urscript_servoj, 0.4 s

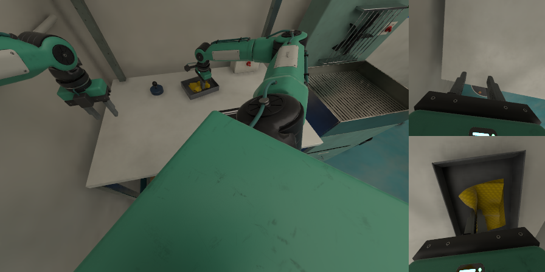R joints 62 83 -79 87 85 -69 -59, 506 -654 26, 8 -4 -100, 89 -44 9, 3. L joints 114 -4 -113 78 120 -73 31, 563 -134 216, 0 0 -100, -67 -74 0, 50. Torso joints 658. Camera 94 -61 585, 30 -44 -85, -83 -56 0
servoj([1.0904, 1.4540, -1.3728, 1.5175, 1.4759, -1.2109, -1.0272]) # right
rq_move(247) # right
servoj([1.9961, -0.0691, -1.9727, 1.3665, 2.0925, -1.2727, 0.5359]) # left
rq_move(140) # left
set_torso([0.658])

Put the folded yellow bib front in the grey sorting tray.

servoj([1.0838, 1.4728, -1.3740, 1.5601, 1.4696, -1.2074, -0.9834]) # right
rq_move(255) # right
servoj([1.9957, -0.0695, -1.9728, 1.3654, 2.0924, -1.2730, 0.5353]) # left
